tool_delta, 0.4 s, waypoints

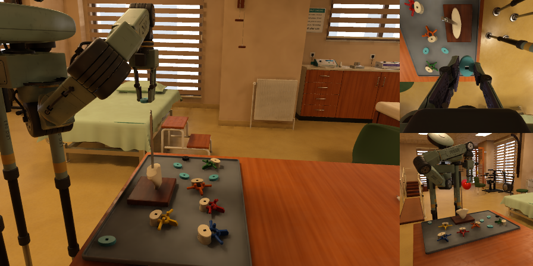R -175 182 920, 0 100 0, -100 0 9, 27. Base. Camera 501, 1 32 95, 100 -2 0

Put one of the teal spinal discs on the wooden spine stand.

R559463500500500500499 B500500500
